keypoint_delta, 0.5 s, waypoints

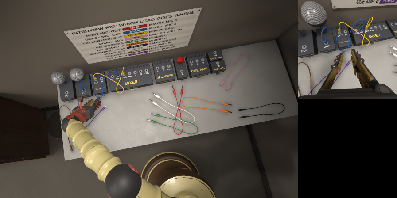R -312 1157 233, 14 83 54, 99 -14 -3, 29. Base. Camera 1294, -1 98 21, 100 1 0

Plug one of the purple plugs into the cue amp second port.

R542507546497532423488537419 B500500500
